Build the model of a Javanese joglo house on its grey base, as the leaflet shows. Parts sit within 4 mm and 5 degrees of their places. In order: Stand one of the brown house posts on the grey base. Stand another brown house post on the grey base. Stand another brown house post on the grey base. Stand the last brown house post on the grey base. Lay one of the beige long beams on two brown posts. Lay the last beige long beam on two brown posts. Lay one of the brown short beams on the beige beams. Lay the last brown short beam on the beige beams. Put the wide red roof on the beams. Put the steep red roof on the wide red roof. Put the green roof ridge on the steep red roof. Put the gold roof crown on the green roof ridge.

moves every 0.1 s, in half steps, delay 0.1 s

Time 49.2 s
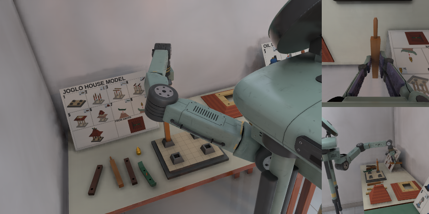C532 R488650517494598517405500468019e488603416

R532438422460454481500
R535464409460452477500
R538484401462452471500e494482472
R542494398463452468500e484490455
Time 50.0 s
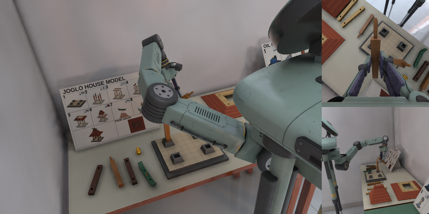C532 R504638479538590477448500415019e487597406

R539496406481452456500
R532498405484452455500e480534369
R523498406488452454500e492538356
R504498406493452454500e503548350
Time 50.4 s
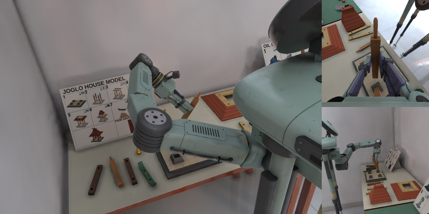C532 R511637459570570487481500402019e481603382

R479496409497452454500e518558352
R442498425501454455500e521564379
R415508444505458457500e519570411
R417536466505470467500e510566450
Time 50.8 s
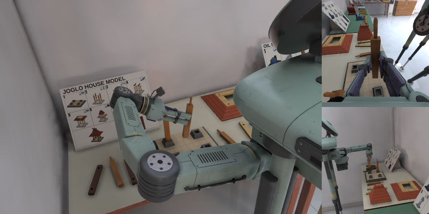C532 R504637442589544514516500401019e484614352

R432566476505478478500e503568471
R464572487502488490500e502554484
R489562495501494498500e500536494
R500540500500498500500e502520496
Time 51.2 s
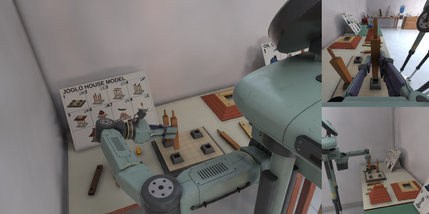C532 R492650437591531528530500404019e485628344

R500522500
hold
hold
R501500498
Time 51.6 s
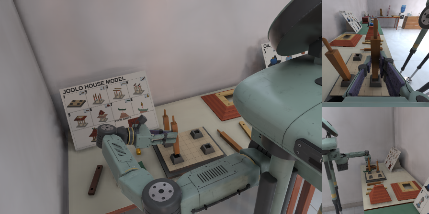C532 R492654437591531529530500405019e486631344

hold
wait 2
R500504500
R498508499
R498514499
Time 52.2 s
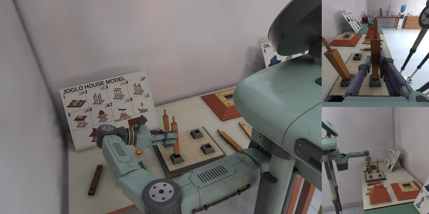C532 R492654437591531529530500405019e486631344

R499516497
R499516497
R499516497
R500522500
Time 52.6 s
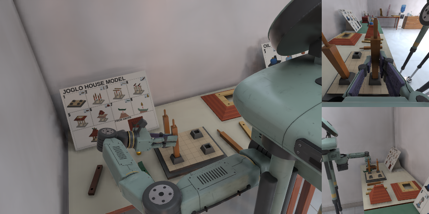C532 R492658437591531529530500405019e486633344

R502526501
R503522499
R501514498
R501508498
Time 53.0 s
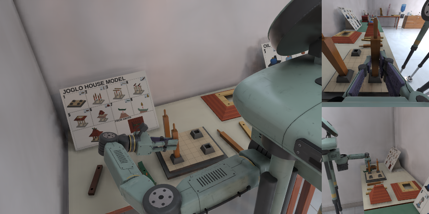C532 R492662437591531529530500405019e486636344

hold
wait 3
R501504498497502501521
hold
hold
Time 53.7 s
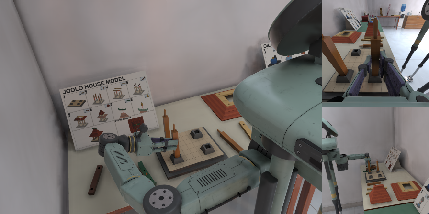C532 R492663436591531528530500405021e486636344

R500498500
hold
hold
hold
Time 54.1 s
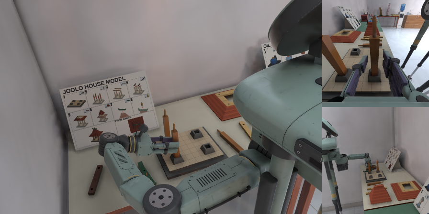C532 R492663436591531528529500404040e486636344

hold
R490496498
R476488495e498488504
R460478488e494482510
R450474486496498500500e491480516
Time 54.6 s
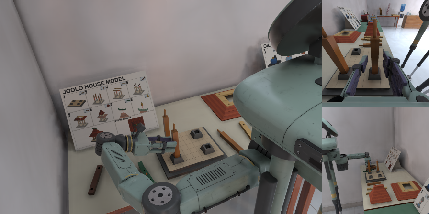C532 R489661435591531528530500404040e485635344

R449480492488496502500e492474520
R459490500478494506500
R467504508462492508500
R469510513450488512506
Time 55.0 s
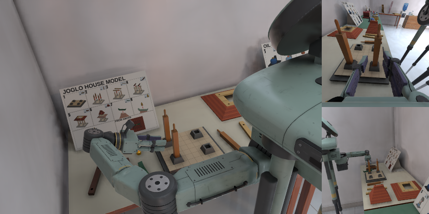C532 R479658434589537527533489406040e483630349

R466516514444484516500
R462516513443482518500
R457516510444478520500e497436550
R455516510445476523500
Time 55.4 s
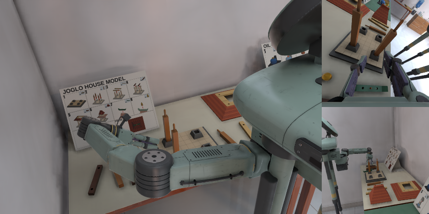C532 R471661437581555518546457422046e481618358

R453516509444474525500
R451518510446474527500
R448518507449472529500
R446518506450470532500
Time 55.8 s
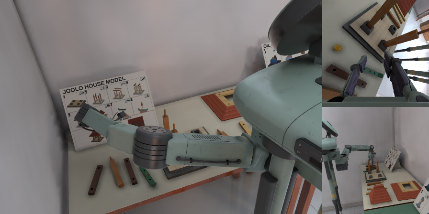C532 R461664439567574506568442455046e482607369

R445516503454470533500
R441516502455468536500
R439516501459466537500e503488540
R437518500463466539500e502496538
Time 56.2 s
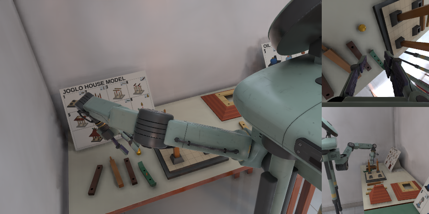C532 R448668439548587492587452492046e483600381

R435516501465464542500e501502535
R436512502467464543500e501502535
R444506505473468539500e499506528
R453504504479474535500e499504523
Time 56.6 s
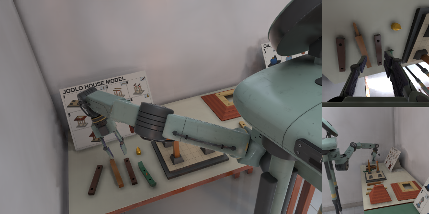C532 R435670440525594478595481525046e483601389

R464502503487480527500
R479500504493488517500
R490500503497496507500
hold
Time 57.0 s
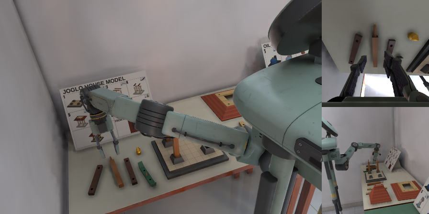C532 R428670441512595472592499538046e483601393

hold
hold
hold
R502514496
R503530493
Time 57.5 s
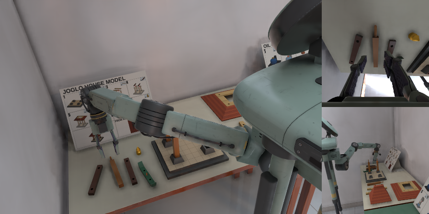C532 R428671440512595472592500538046e483601393

R505550487500498500500e489526478
R509560484e486534471
R507556483
R505544487
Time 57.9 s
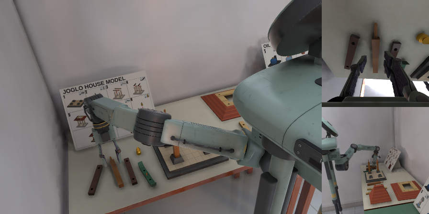C532 R429682438512595472592500539046e481606389

R504528491
R504518495500500500460
R502508496500500500460
R502504496500500500460
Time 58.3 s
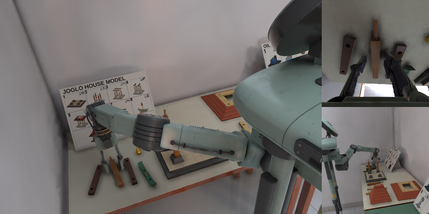C532 R430687436512595472592500539045e480608387

R501502498500500500460
R500500500500500500466
hold
hold
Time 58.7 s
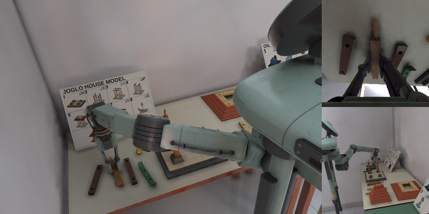C532 R430687436512595472592500539020e480608386

hold
R500498500
R500490500
R500476500
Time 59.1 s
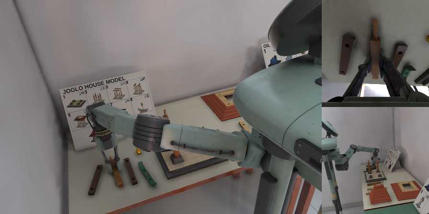C532 R430687436512595472592500539019e480608386

R500448500
R498420499
R498398499
R498388499
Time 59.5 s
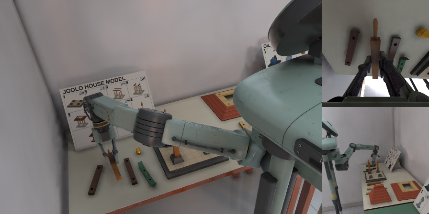C532 R430674436512595472592500539019e482603386

R500398500
R500412500
R502436501
R502464501
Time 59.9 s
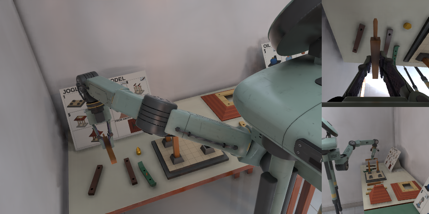C532 R430653435512595472592500539019e485595387

R499486502
R499496502
hold
hold
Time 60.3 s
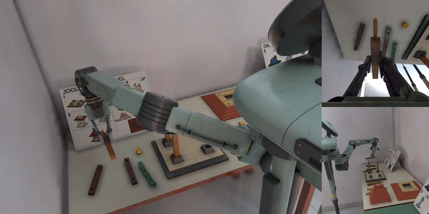C532 R430650436512595472592500539019e486594389

B497498500
B491494500
B482487501
B473480501
B465473501
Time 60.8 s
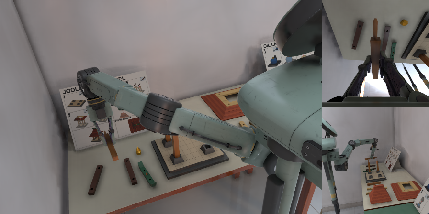C532 R434650433512595472592500539019e490594386

B457468501
R503498499 B452464501
B449462501
B447460501
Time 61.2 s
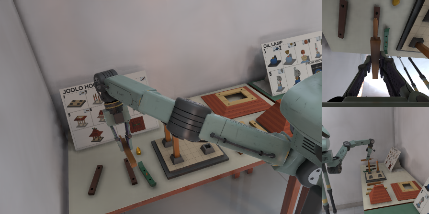C532 R453650423512595472592500539019e509593376

B447460502
B448461502
B452464501
B457468501
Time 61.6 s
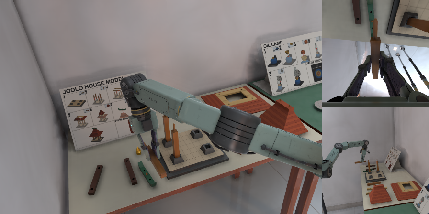C532 R478650408512595472592500540019e534593362

B463472501
B471478501
B480485500
B489492500
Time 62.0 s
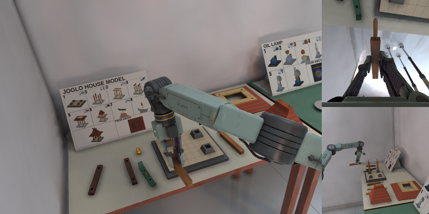C532 R496650398512595472592500540019e552593352

hold
hold
hold
hold
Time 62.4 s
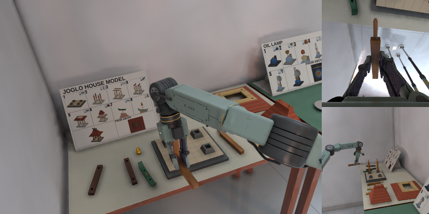C532 R498650397512595472592500540019e555593350

hold
R501482498
R501460498
R503424503506500502500
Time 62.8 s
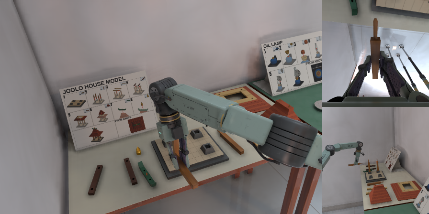C532 R498649397512595472592500540019e555593351

R503396508513500505500
R502380520522502509500
R499388539531502513500e513480490
R494404571539504516500e503494499
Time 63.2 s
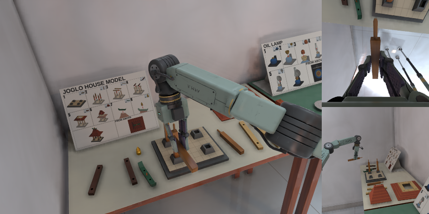C532 R499629399508598481592500539019e559586351

R491428598544504519500e501498509
R491458618546504519500e490516502
R495484624549502518500e477538488
R502496629551504519500e467556480
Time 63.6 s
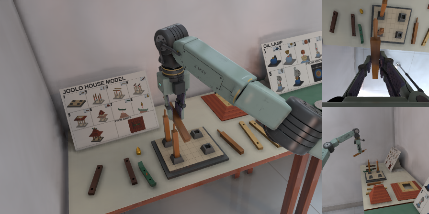C532 R498612418495599511593500537019e559586352

R513496629551504519500e466564477
R532494624551502519500e474556469
R550496619552502520500
R567502604551504517500
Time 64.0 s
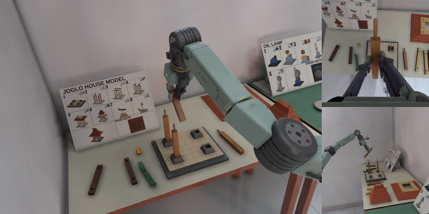C532 R501611445483587545594500535019e553597348

R580510593551506517500
R580542577551506517500
R573578563552506516500
R554608542547506513500e482614449
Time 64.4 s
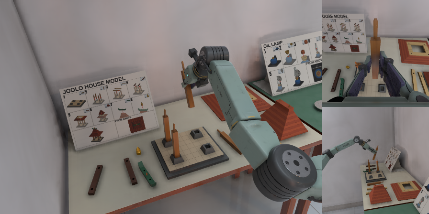C532 R515614465473563573594502533019e550608337

R537624526541506511500
R519624512531504509500
R508610501521504507500
R503590497512502503500
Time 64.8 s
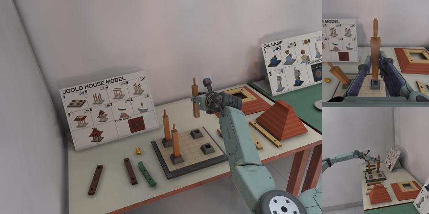C532 R523638471471536588595501531019e547633329

R500560500
R500538500e503522497
R500522500
hold
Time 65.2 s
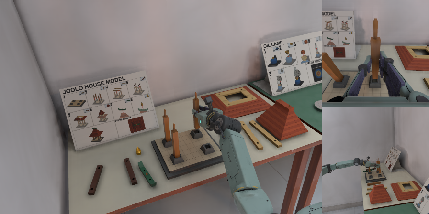C532 R523652471471531591595500530019e549648327

R500502500
hold
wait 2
R499504497
R499508497502500501500
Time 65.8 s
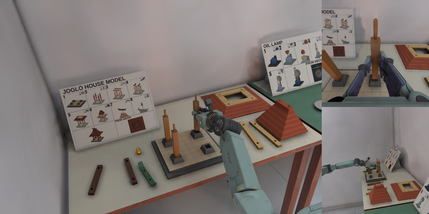C532 R523653471471532590595500530019e549648327

R498512499
R500516500
R499518497500502500500
R499518497
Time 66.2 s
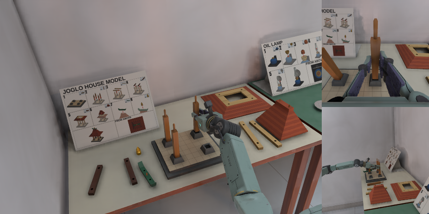C532 R523656471471531591595500530019e549650326

R498520499
R500526500
R501522498
R501516498
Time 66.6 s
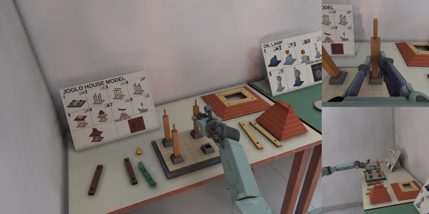C532 R522660471472530591596500529019e550654326

R501510498
hold
hold
hold
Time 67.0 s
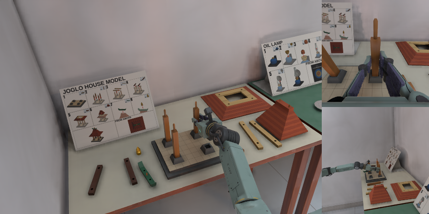C532 R523662471472530591596500529019e551656326

hold
R501502498498500499521
hold
hold
hold
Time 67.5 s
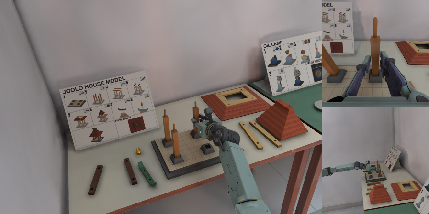C532 R523663470472530591596500529030e551656325

hold
hold
hold
hold
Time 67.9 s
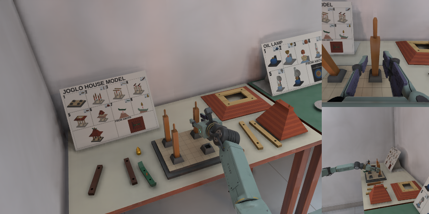C532 R523662470472530591596500529040e551655325

hold
hold
hold
hold
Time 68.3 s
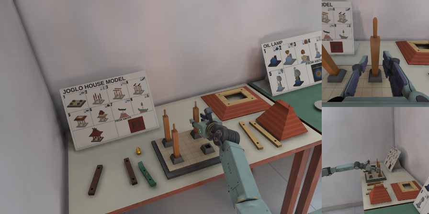C532 R523662470472530591596500529040e551655326

hold
R503494488
R510488476e503488477
R536484467496500498500e506492470
R560490471491498496500e506490476
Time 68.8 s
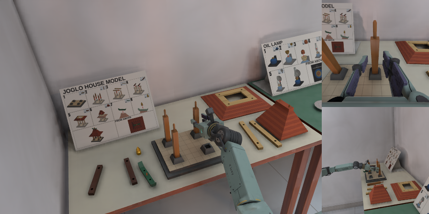C532 R524661467472531591596500530040e551654323

R560502486470498489500e485434509
R546514504446496484506
R535520510433496478500
R531516509433496478500
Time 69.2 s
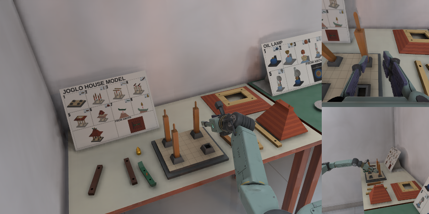C532 R535662465474556578595500532043e548641325

R529514508434496476500
R528514510432496476500
R530514511432496476500
R532512511432496476500
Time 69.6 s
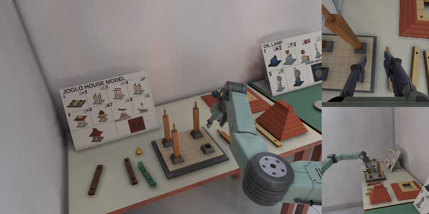C532 R541665467485590541594500535046e547619348

R528514512434494476500
R528516512435494475500
R531520513438496476500
R537520516442496478500
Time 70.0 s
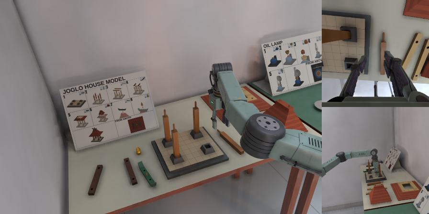C532 R548668469503600495593499538046e554614379

R532518516461496485500e564514605
R525514513483498495500e536502552
R512506507
hold
